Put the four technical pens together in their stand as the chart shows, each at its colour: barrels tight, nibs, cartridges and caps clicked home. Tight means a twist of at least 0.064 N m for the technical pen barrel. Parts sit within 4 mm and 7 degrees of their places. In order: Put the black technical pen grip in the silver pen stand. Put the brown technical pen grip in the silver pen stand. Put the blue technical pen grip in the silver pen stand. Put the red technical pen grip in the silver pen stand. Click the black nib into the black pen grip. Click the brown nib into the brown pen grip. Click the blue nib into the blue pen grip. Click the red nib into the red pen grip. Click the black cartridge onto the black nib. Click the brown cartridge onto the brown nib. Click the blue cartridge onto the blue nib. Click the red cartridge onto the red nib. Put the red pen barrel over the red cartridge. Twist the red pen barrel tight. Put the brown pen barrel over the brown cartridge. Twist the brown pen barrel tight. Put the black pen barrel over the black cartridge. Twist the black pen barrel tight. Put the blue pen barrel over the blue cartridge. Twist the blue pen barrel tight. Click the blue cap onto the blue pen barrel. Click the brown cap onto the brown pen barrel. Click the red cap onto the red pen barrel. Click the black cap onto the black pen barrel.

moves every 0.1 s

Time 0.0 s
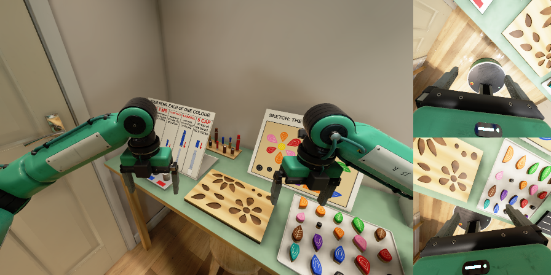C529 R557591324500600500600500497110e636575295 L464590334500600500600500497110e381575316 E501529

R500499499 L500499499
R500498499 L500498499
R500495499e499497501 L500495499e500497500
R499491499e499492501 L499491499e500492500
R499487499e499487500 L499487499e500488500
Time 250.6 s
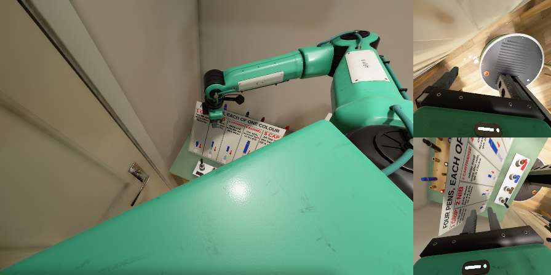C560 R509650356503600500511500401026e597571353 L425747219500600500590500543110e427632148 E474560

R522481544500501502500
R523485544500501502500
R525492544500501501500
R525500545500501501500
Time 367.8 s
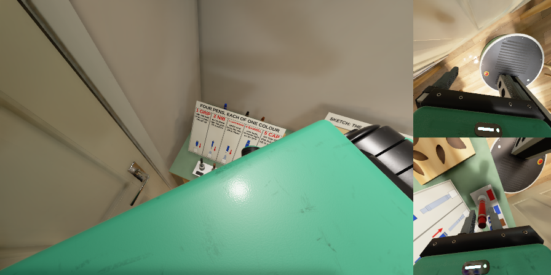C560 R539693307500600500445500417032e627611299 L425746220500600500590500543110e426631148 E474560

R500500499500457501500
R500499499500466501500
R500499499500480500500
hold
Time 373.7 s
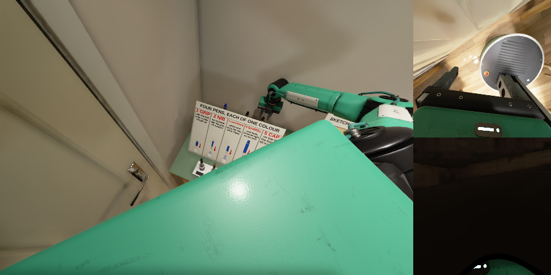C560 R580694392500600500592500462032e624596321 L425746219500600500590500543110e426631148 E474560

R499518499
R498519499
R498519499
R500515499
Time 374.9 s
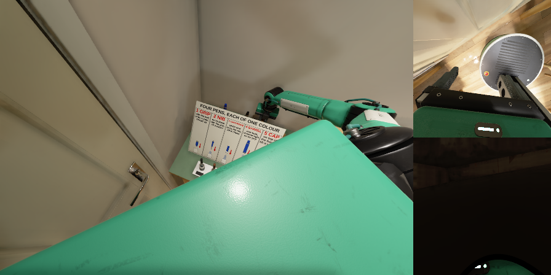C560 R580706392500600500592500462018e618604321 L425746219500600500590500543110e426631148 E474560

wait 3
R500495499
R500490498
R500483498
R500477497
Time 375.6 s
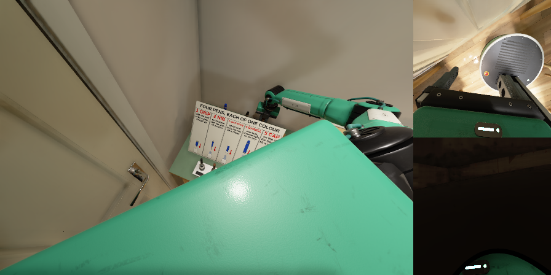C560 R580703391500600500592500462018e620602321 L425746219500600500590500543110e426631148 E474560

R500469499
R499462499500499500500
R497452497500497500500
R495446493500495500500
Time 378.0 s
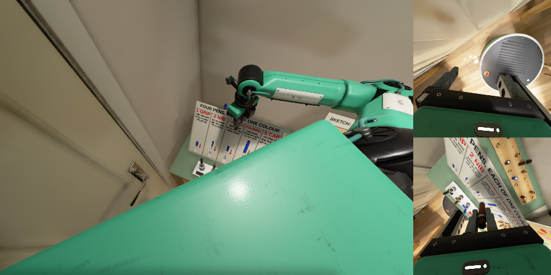C560 R530645346500600500574499567018e621592328 L425746220500600500590500543110e427631148 E474560

R472525471500481500500
R474525470500481500500
R476523469500481500500
R477522469500481501500
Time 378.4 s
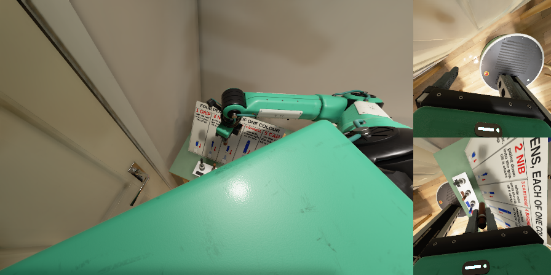C560 R520654335501600500556499583018e611603329 L425746220500600500590500543110e427631148 E474560

R479521468500481501500
R482521469500481500500
R487521475500484500500
R491521482500488500500
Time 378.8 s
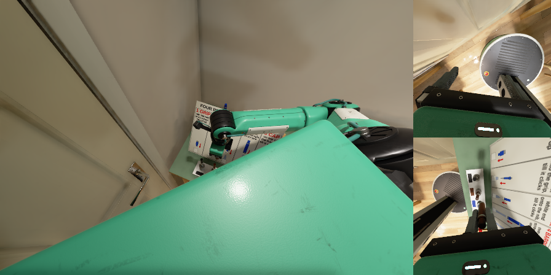C560 R511665322500600500529500596018e603611329 L425746220500600500590500543110e427631148 E474560

R495518489500493500500
R498514494500496500500
R499510497
R500505498
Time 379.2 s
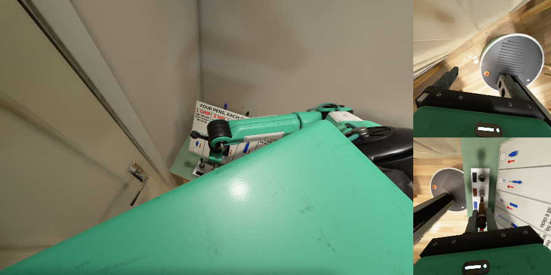C560 R509671319500600500522500598018e601614328 L425746220500600500590500543110e427631148 E474560

R500502499
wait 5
R501499499
hold
R501500499
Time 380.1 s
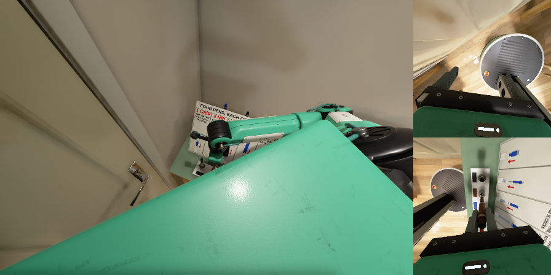C560 R509672319500600500522500598018e602614328 L425746220500600500590500543110e427631148 E474560

hold
hold
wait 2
R499500499
R499501499501499500500
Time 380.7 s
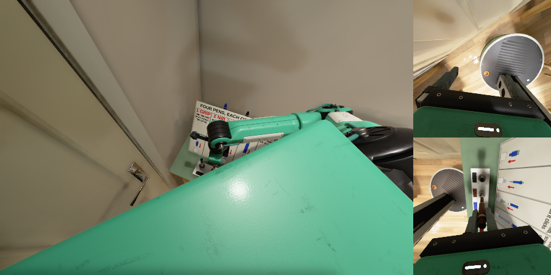C560 R509672319500600500522500598018e601614328 L425746220500600500590500543110e427631148 E474560

R499502499
R500502499
R500502499
R500502499
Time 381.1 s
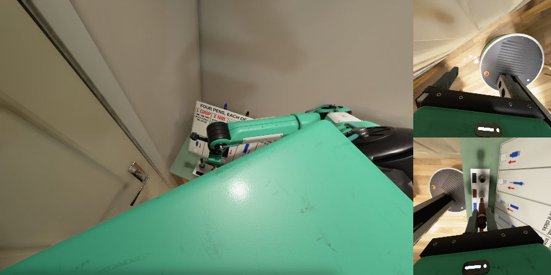C560 R509673319500600501521499598018e601615328 L425746220500600500590500543110e427631148 E474560

R500502499
R500502499
R500502499
R500503499
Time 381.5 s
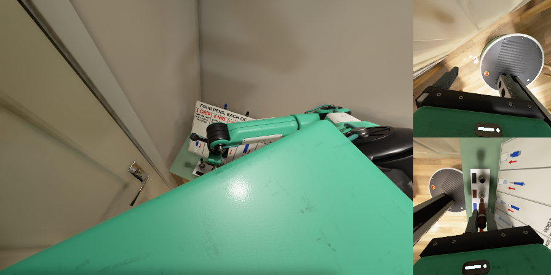C560 R509675319500600501521499598018e601615328 L425746220500600500590500543110e427631148 E474560

R500503499
R500503499
R500504499
R501505499
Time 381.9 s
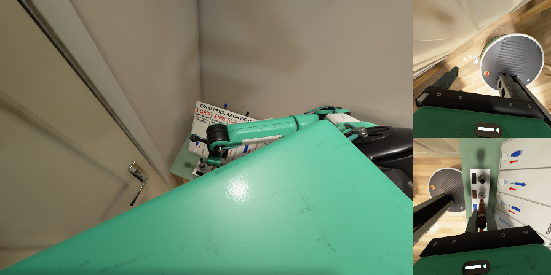C560 R509677319500600501521499598018e601615327 L425746220500600500590500543110e427631148 E474560

R501505499
R500505499
R500505498
R500505498
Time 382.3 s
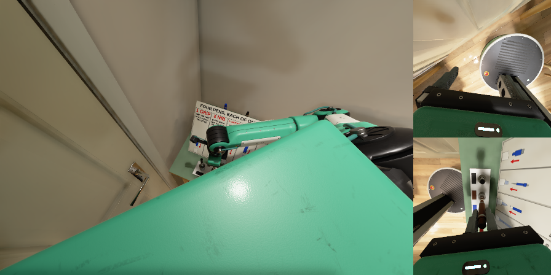C560 R509679319500600501521499598018e601616327 L425746220500600500590500543110e427631148 E474560

R501505499
R501505499
R501505499
R500505499
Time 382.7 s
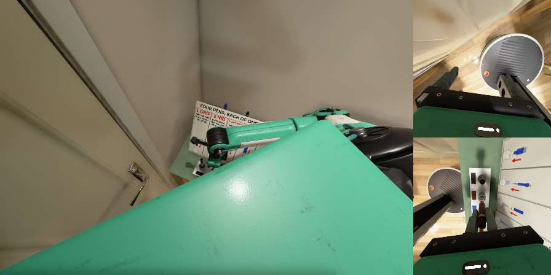C560 R509682319500600501521499598018e601617326 L425746220500600500590500543110e427631148 E474560

R501505500
R501505499e499497504
R500505499e499496505
R500505499e498497504
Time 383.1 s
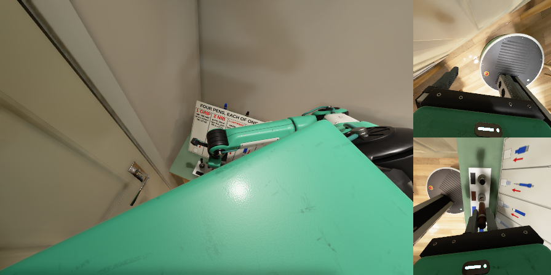C560 R509684319500600501521499598018e600616327 L425746220500600500590500543110e427632148 E474560

R500505499
R501505499
R500505499
R500505499
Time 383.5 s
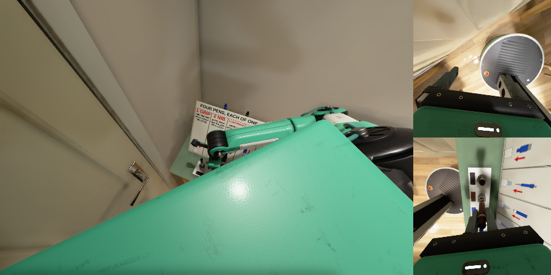C560 R509686319500600501521499598018e600616327 L425746220500600500590500543110e427631148 E474560

R500506499
R500506500
R500505499
R500503499
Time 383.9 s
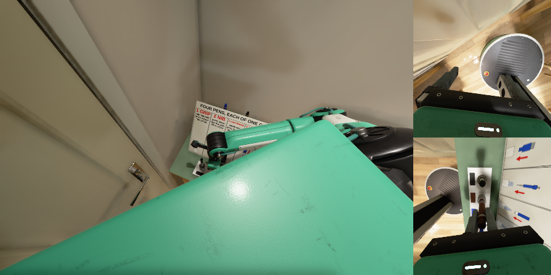C560 R509689319500600501521499598018e599617327 L425746220500600500590500543110e427631148 E474560

R500503499
R501502500
R501502500
hold
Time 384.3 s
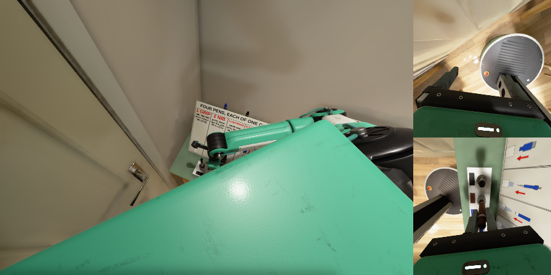C560 R509690320500600501521499598018e599617327 L425746220500600500590500543110e427631148 E474560

R500502499
R500499499
hold
hold
hold
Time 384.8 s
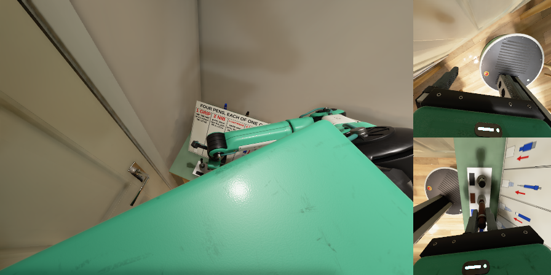C560 R509690320500600501521499598018e599617327 L425746220500600500590500543110e427632148 E474560

hold
hold
R501500499500505500500
R501500498500512500500
R501500498500517500500
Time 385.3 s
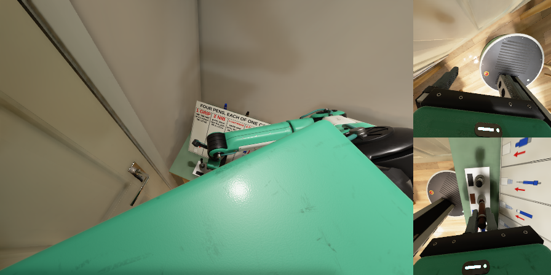C560 R509690319500600501532499595018e600618326 L425746220500600500590500543110e427631148 E474560

R500501498500519500500
R500500499500519500500
R501500499500519500500
R501500499500519500500
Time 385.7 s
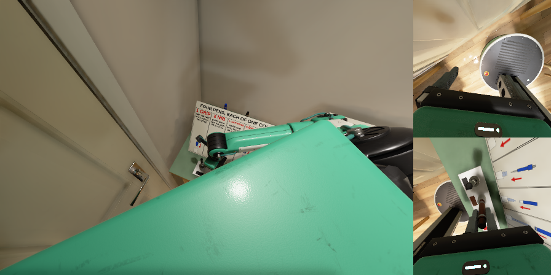C560 R509690319500600501557499582018e600620323 L425746220500600500590500543110e427631148 E474560

R500500499500519500500
R500500499500519500500
R500500500500519500500
R500500500501519500500
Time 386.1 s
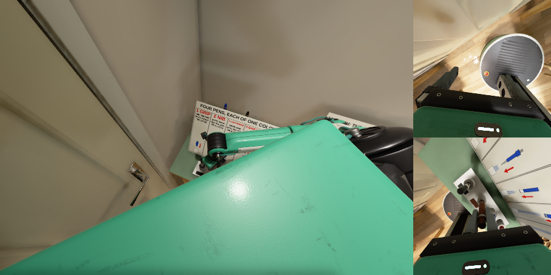C560 R509690320501600500577499563018e600622321 L425746220500600500590500543110e427631148 E474560

R500500500501519500500
R501500499500519501500
R502500499500519501500
R502500498500518500500
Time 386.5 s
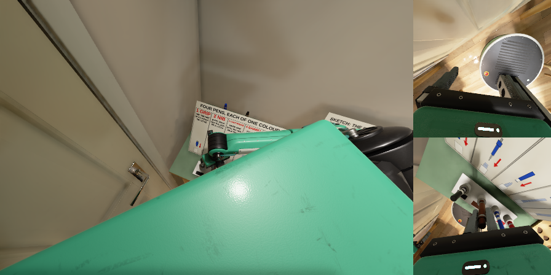C560 R509691320500600500592500539018e601624318 L425746220500600500590500543110e427631148 E474560

R501500498500519500500
R500501498500519500500
R500501499500519500500
R500500499500519500500
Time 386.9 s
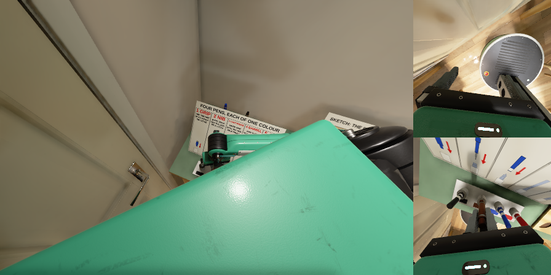C560 R509691319500600500599500513018e601626314 L425746220500600500590500543110e427631148 E474560

R500500499501519500500
R500500499501514500500
R500500499500507500500
R501500500
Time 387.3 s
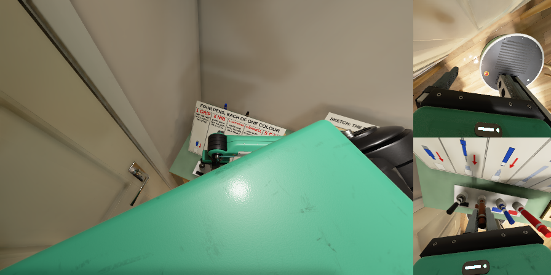C560 R509692320500600500600500496018e601628312 L425746220500600500590500543110e427631148 E474560

R501501499
hold
hold
R500501499500509499500
R500501500500519500500
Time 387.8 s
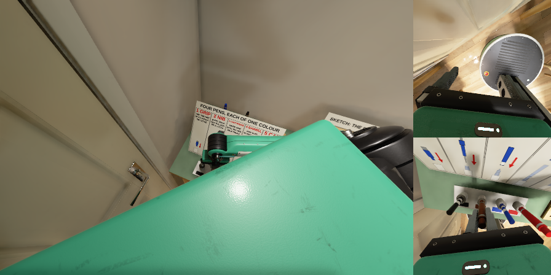C560 R509692320500600500600500491018e601628311 L425746220500600500590500543110e427632148 E474560

R501501500500529500500
R501501499501536500500e499513479
R501501499501543500500e497516473
R501501499500547500500e495517471
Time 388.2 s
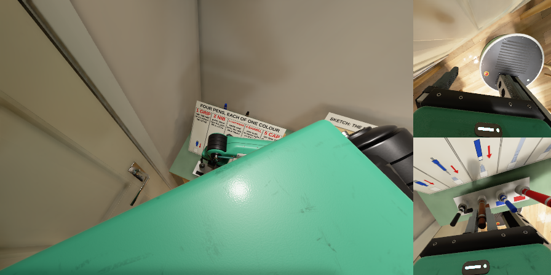C560 R509692320500600500583500445018e600633303 L425746220500600500590500543110e427631148 E474560

R500501500500550500500e493517470
R500501500500550500500e495511480
R501501499501550500500e498505491
R501501499501549500500e500500499
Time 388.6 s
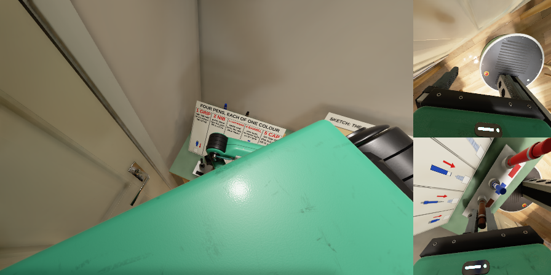C560 R509692320500600500526500403018e598638296 L425746220500600500590500543110e427632149 E474560

R501501500500549500500e500501498
R501501500500550500500e499501497
R501501500500550500500e500501498
R501501500500550500500e501499501
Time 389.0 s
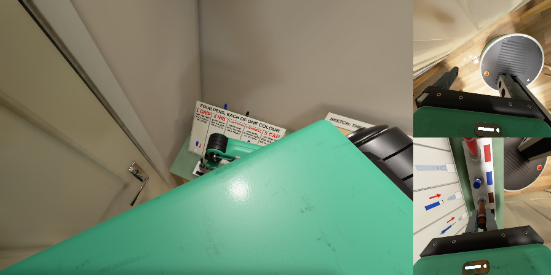C560 R509692320500600500456500410018e598638295 L425746220500600500590500543110e427632149 E474560

R501501500500550500500e500500501
R501501499501549500500e500499502
R501501499501543500500e500501499
R502501500500536500500e500501498
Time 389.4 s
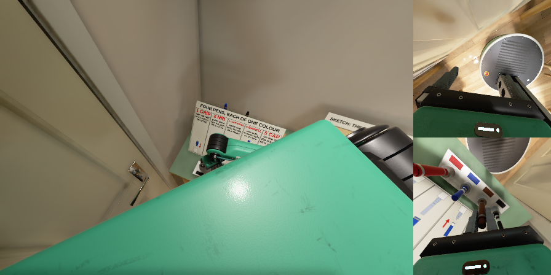C560 R509692319499600501409500458018e599638295 L425746220500600500590500543110e427631148 E474560

R502501500500528499500e500500501
R502501500500519499500e499500500
R502501500500510499500e499501499
hold
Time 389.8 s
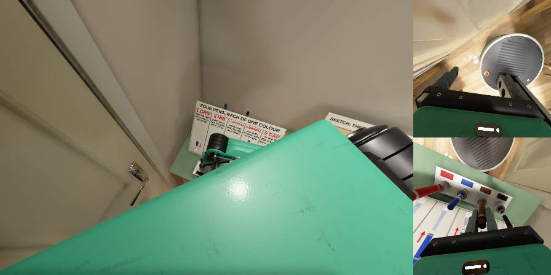C560 R509692320499600500401499486018e599638295 L425746220500600500590500543110e427631148 E474560

hold
hold
R501499500500500500500
hold
hold
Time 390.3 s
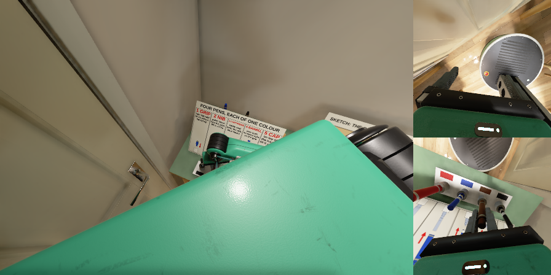C560 R509692320499600500401499487018e599638294 L425746220500600500590500543110e427631148 E474560

hold
R500499499500500500500
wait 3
R501499499500500500514
R501500499500500500512
hold
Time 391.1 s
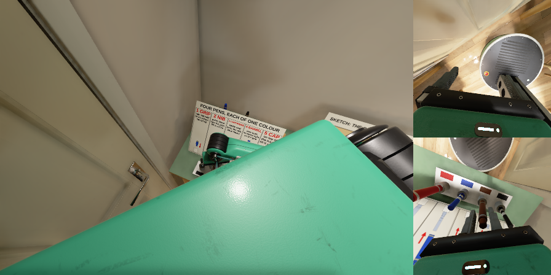C560 R509692319499600500401499487030e599638294 L425746220500600500590500543110e427631148 E474560

hold
R500499500500498500500
R500500499501489499500
R500500499501477499500
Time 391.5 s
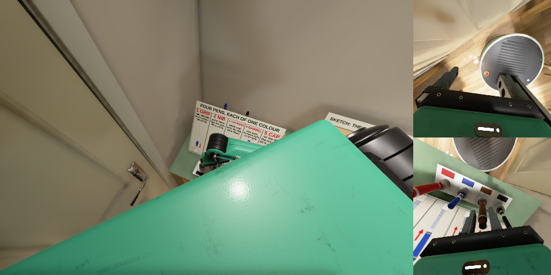C560 R509692319499600500402499481030e599638296 L425746220500600500590500543110e427631148 E474560

R501500499500462499500
R500500500500451500500
R501500500500446500500
R500499499500445500500
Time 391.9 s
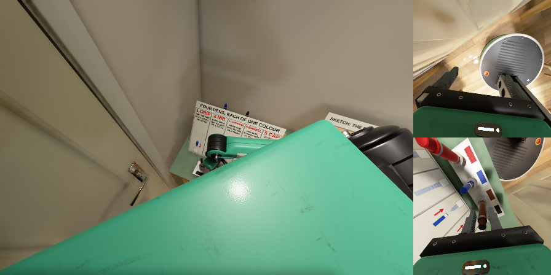C560 R509692319500600501441501419030e601631307 L425746220500600500590500543110e427631148 E474560

R500499499499444500500
R500499499499445500500
R501499500500445500500
R500499499500445500500
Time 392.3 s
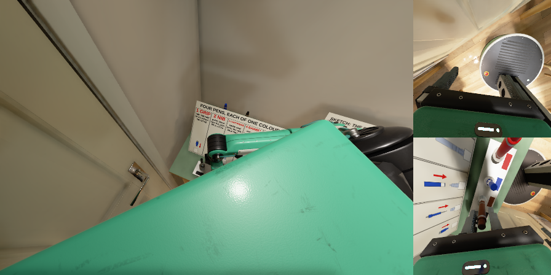C560 R509692320500600501518501402030e601623319 L425746220500600500590500543110e427631148 E474560

R500499500500445500500
R500499500499445500500
R501499499499445500500
R501499499500445500500
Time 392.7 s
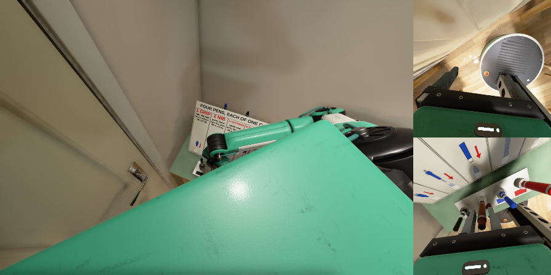C560 R509692320500600500583500445030e599616327 L425746220500600500590500543110e427631148 E474560

R500499499500445500500
R500499499500445499500
R500499499500445499500
R500499499500445500500
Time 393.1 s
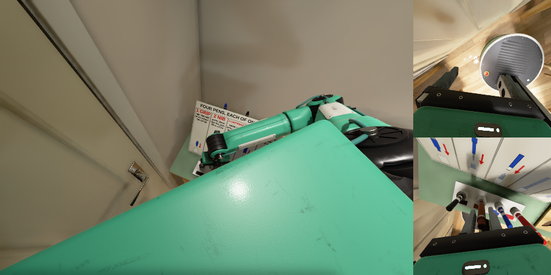C560 R509692320501600501599499511030e596610335 L425746220500600500590500543110e427631148 E474560

R501499499500445500500
R501499499500445500500
R500499499500445499500
R499499499500446499500
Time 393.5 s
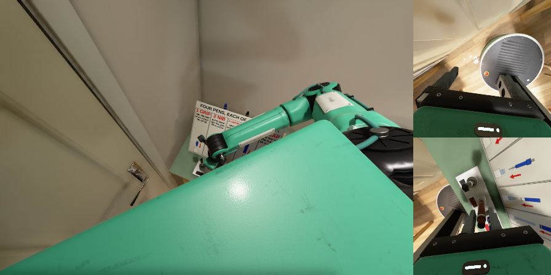C560 R509692319500600501552499585030e593604341 L425746220500600500590500543110e427631148 E474560

R500499499500454499500
R501500499500464500500
R501500499500473500500
R501499499500480500500
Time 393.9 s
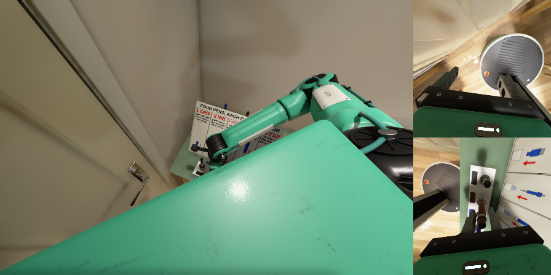C560 R509692319500600501506499600030e590599346 L425746219500600500590500543110e427631148 E474560

R501499499500483500500
R500499499500483500500
R500499499500483500500e491491508
R499499499500484500500e487486512
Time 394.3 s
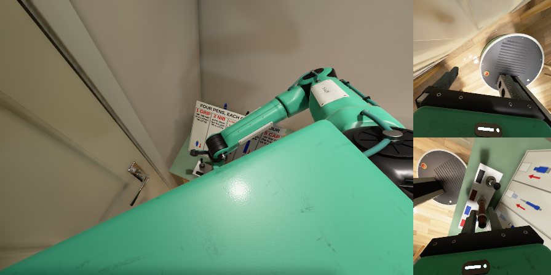C560 R509692319500600501481499598030e587596348 L425746220500600500590500543110e427631148 E474560

R500499499500484499500e483483514
R500499499500484499500e478478517
R499499499500483500500e468470521
R500499500500485500500e464466521
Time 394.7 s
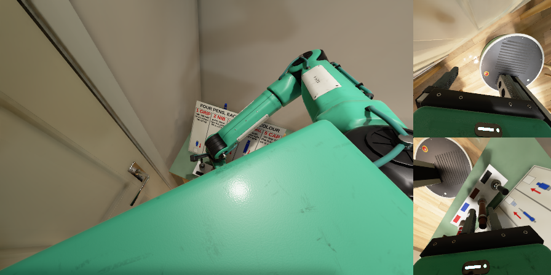C560 R509692319500600501461499592030e578587355 L425746220500600500590500543110e427631148 E474560

R501499500500491500500e475477513
Re490492504
hold
hold
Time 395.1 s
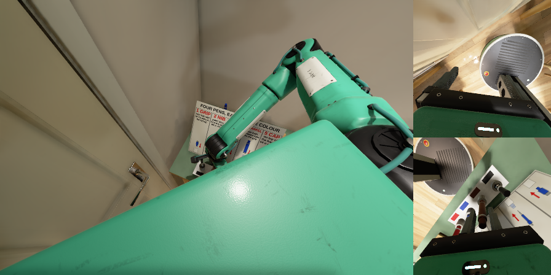C560 R509692319500600501453499588030e572581358 L425746219500600500590500543110e427631148 E474560

hold
hold
hold
hold
R500499499
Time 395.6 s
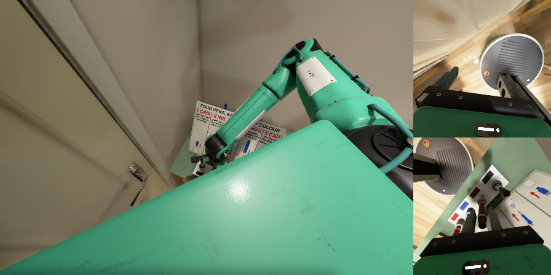C560 R509692319500600501453499589030e572581358 L426746219500600500590500543110e427631148 E474560

R499499500500500500471
hold
hold
hold
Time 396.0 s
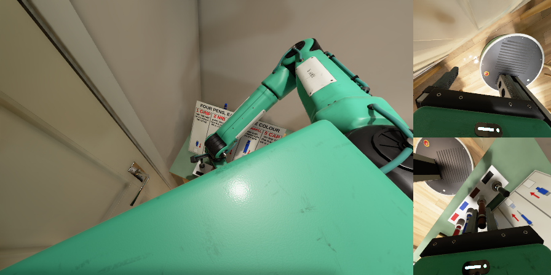C560 R509692319500600501453499589018e571581359 L425746219500600500590500543110e427631148 E474560

R500499499500502500500
R500500499500510500500
R500500499500520500500
R500500499500530501500
